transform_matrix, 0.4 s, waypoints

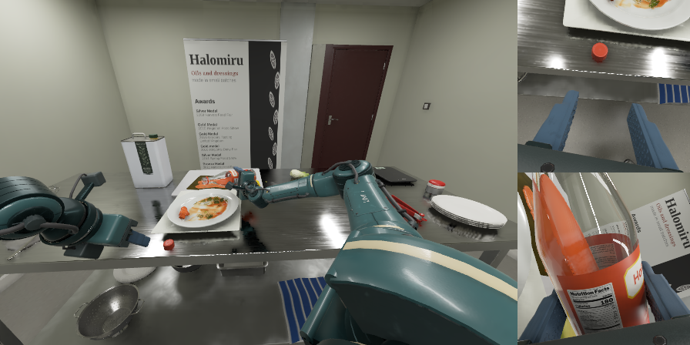R 640 -533 121, 95 -32 -1, -4 -15 99, 65. L 507 -109 146, 35 -47 -81, -80 -60 0, 50. Camera 92 -70 439, 61 -69 -39, -75 -67 0
right matrix: 0.314 -0.036 0.949 0.640 0.936 -0.155 -0.316 -0.533 0.158 0.987 -0.015 0.121; gripper: 0.065
left matrix: 0.489 -0.800 0.349 0.507 -0.649 -0.600 -0.467 -0.109 0.583 0.002 -0.812 0.146; gripper: 0.050

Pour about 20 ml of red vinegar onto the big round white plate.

right matrix: 0.314 -0.038 0.949 0.639 0.936 -0.156 -0.316 -0.533 0.160 0.987 -0.014 0.122; gripper: 0.055
left matrix: 0.493 -0.796 0.350 0.480 -0.644 -0.605 -0.469 -0.080 0.585 0.006 -0.811 0.171
